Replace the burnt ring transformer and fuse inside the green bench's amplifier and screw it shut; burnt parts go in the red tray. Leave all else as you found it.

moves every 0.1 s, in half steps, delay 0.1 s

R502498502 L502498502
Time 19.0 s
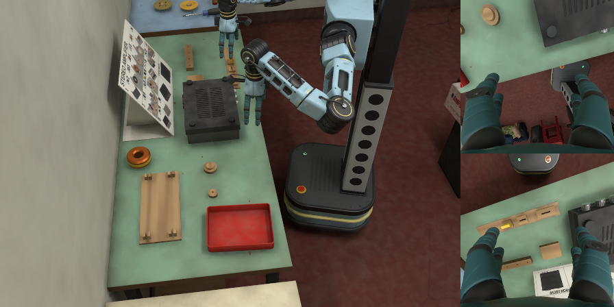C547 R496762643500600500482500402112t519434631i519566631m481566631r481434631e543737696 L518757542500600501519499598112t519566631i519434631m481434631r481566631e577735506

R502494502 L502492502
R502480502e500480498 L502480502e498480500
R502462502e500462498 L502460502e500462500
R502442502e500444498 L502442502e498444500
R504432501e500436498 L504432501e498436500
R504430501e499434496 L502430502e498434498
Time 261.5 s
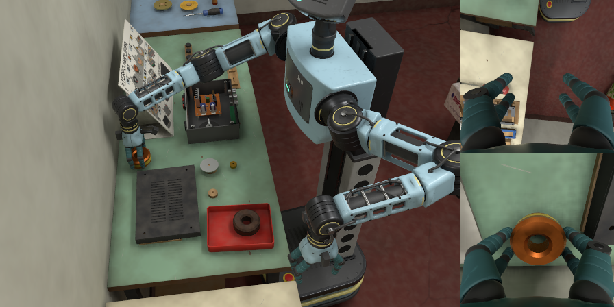C547 R414796527500600500511500401075t519456631i519546631m481546631r481453631e479728564 L549758391501600501597499524076t519546631i519454631m481454631r481546632e621691414

Rm500496500r500504500
Rm500501500r500504500
Rm500501500r500504500
Rt500505500i500493500m500493500r500506500
Rt500517499i500475498m500475497r500522497
Rt500527496i500460493m500459491r500538491
Rt500530495i500456490m500456488r500542488
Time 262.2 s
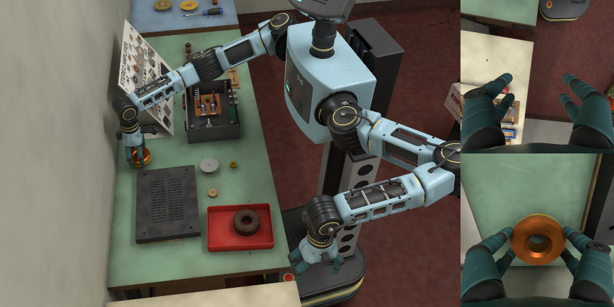C547 R414796527500600500511500401072t519457631i519545631m481543631r481459631e479728564 L549758391501600501597499524076t519546631i519454631m481454631r481546632e621691414

hold
hold
Rt499528495
hold
R505496503
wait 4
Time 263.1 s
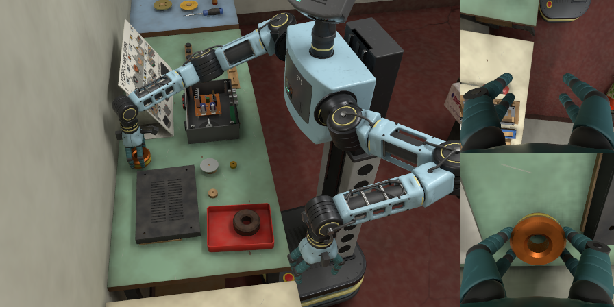C547 R414796527500600500511500401070t519458631i519544631m481542631r481460631e479729565 L549758391501600501597499524076t519546631i519454631m481454631r481546632e621691414

R502492502
R502486500
R502478500
R502466502
R503440504
R505408505500498500500e488470533
R518384511500494500500e487470556
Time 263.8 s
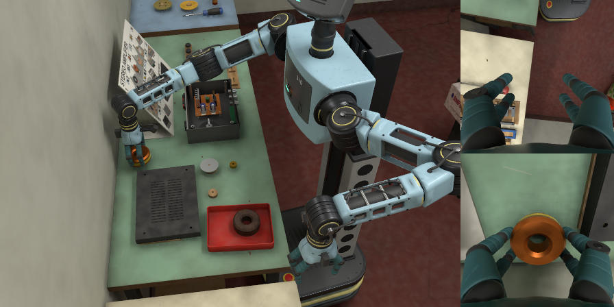C547 R414793527500600500511500401070t519458631i519544631m481542631r481460631e479728566 L549758391501600501597499524076t519546631i519454631m481454631r481546632e622691414

R539376521500486500500e489476578
R569396539500458500500e502494612
R596426558500428500500e515506632
R617456574500410498500e529512643
R629478582499404496500e540512639
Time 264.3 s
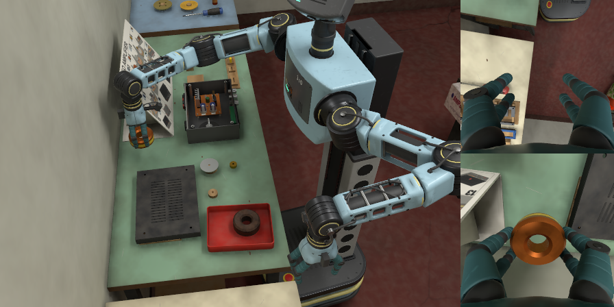C547 R422773531499600500528500404069t519458631i519544631m481542631r481460631e478725584 L549758391501600501597499524076t519546631i519454631m481454631r481546632e622691414

R635488583501404496500e552506634
R637492580501404496500e558498625
R638494578502404498500e565486619
R638494578502404498500e572476614
R638492578501406496500e577464609
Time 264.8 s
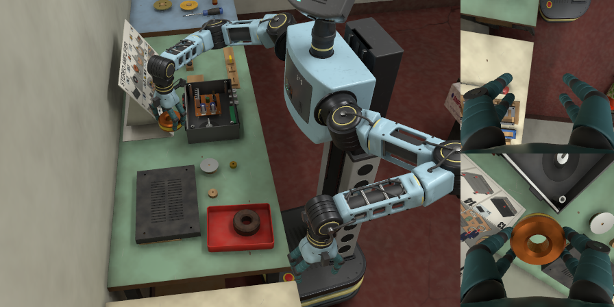C547 R446771547498600500581501441069t519458631i519544631m481542631r481460631e488726611 L549758391501600501597499524076t519546631i519454631m481454631r481546632e621692414

R634496579501406496500
R623516573501414496500
R607544562502424498500
R576570542501448496500
R543586522502470498500
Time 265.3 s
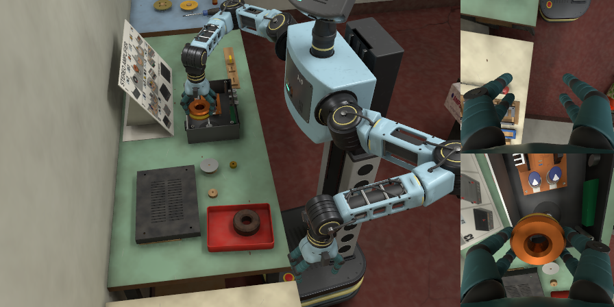C547 R468772561499600500600501493069t519458631i519544631m481542631r481460631e504719631 L549758392501600501597499524076t519546631i519454631m481454631r481546632e621692414

R518580509
R506562501
R504534499
R504514499i501457490m501457488r501541488
hold
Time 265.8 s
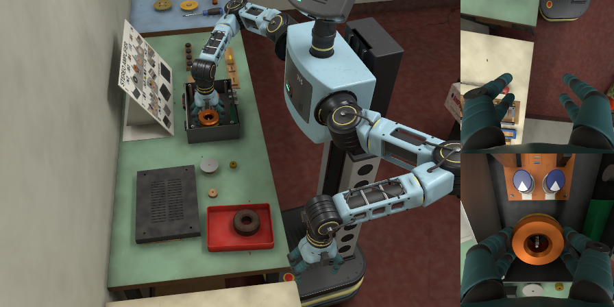C547 R475788565500600500599500511069t520458631i519544631m481542631r481460631e507721632 L549758391501600501597499524076t519546631i519454631m481454631r481546632e621692413

hold
Ri501457489m501457488r501541487
hold
Ri501457490m501457488r501541488
Ri501457490m501457488r501541488
Ri501457490m501457488r501541488
Ri501457489m501457488r501541487
R502494500i501457489m501457488r501541487
Ri501457490m501457488r501541488
Ri501457490m501457488r501541488
Ri501457490m501457488r501541488
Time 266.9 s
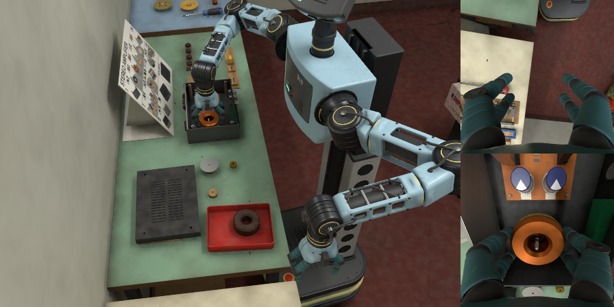C547 R475789565500600500599500511069t520458631i519544631m481542631r481460631e507721632 L549758392501600501597499524076t519546631i519454631m481454631r481546632e621692414

Ri501457489m501457488r501541487
Ri502457489m501457488r501541487
R502494500i502457489m502457488r502541487
R499498496i502457490m502457488r502541488
R499502496i502457490m502457488r502541488
R499506496i502457489m502457488r502541487
R500508498i502457489m502457488r502541487
R500508500i502457489m502457488r502541487
R500508500i502457490m502457488r502541488
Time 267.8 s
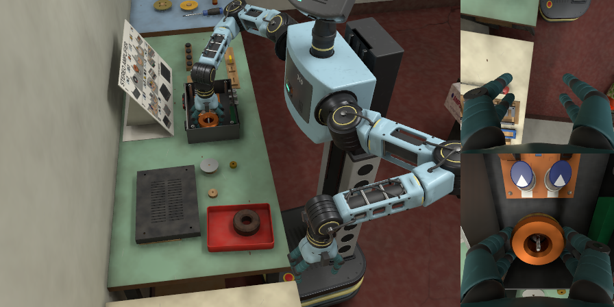C547 R475791564500600500599500511069t520458631i519544631m481542631r481460631e506723631 L549758392501600501597499524076t519546631i519454631m481454631r481546632e621692414

R502508500i502457490m502457488r502541488
R502506500i502457489m502457488r502541487
Ri502457489m502457488r502541487
Ri502457489m502457488r502541487
Ri502457490m502457488r502541488
Ri502457489m502457487r502541487
Ri502457489m502457487r502541487
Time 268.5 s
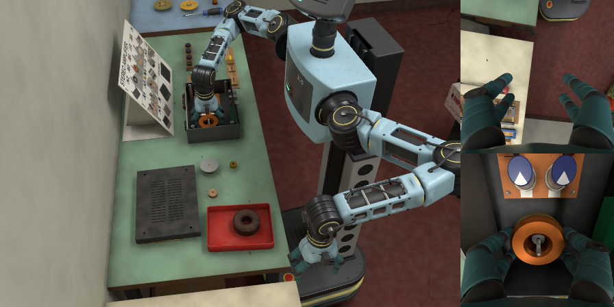C547 R475793564500600500599500511069t520458631i519544631m481542631r481460631e506724631 L549758391501600501597499524076t519546631i519454631m481454631r481546632e621692414

Ri502457489m502457488r502541487
R502500502t499514499i501477498m501477497r501522497
Rt499500500i500500501m500501500r500500501
Rt500498500i500502500m500502500r500498500
Rt500496500i500504500m500504500r500496500
R502502502t500490500i500510499m500509500r500489499
Rt499488500i500512499m500511500r500486499
Rt499492500i500506500m500508500r500490500
Rt499498500i500501500m500503500r500496500
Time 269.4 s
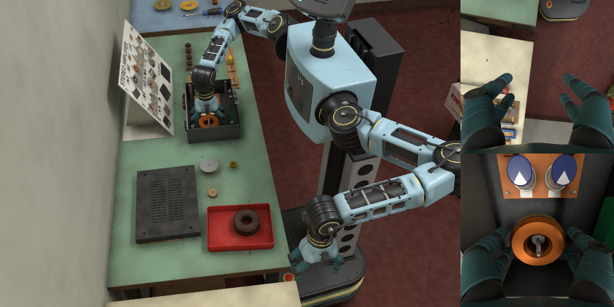C547 R475793564500600500599500511092t519446631i519555631m481552631r481448631e506724631 L549758391501600501597499524076t519546631i519454631m481454631r481546632e621692413

Ri500497500
Rr500501500
R502472498t500501500
R501422496
R502394471500514500500
R506400431500540500500
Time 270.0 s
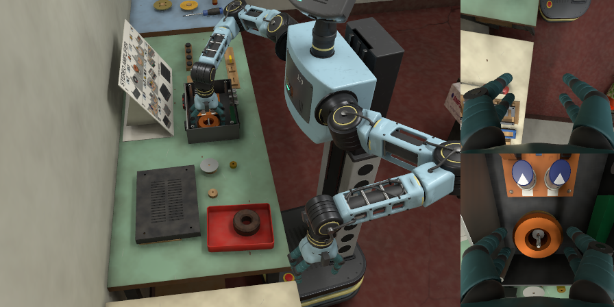C547 R475790563500600500599500511090t518447631i519553631m481554631r481447631e506723631 L549758391501600501597499524076t519546631i519454631m481454631r481546632e621692413

R508430388500566498500
R509462355500584498500e407564382
R508482339500592498500e408566358
R507492331500594500500e417558343
R508506339500590500500e430536347
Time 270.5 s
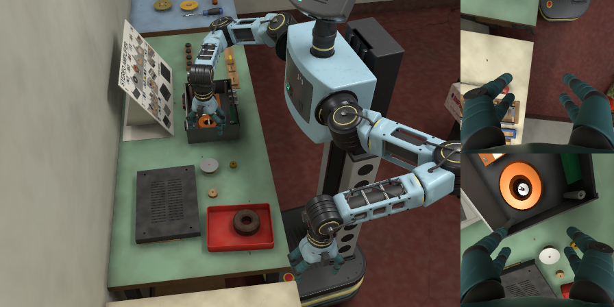C547 R476776540501600500593499464090t518447631i519553631m481554631r481447631e493730616 L549758391501600500597499524076t519546631i519454631m481454631r481546632e621691413

R507524354498584502500e451528361
R506542389498566502500e475524395
R504556432
R504554469
hold
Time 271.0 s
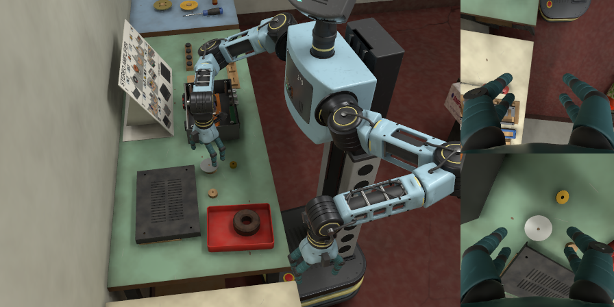C547 R477781516501600501568500427090t518447631i519553631m481554631r481447631e483737590 L549758391501600501597499524076t519546631i519454631m481454631r481546632e621691414

hold
hold
hold
hold
hold
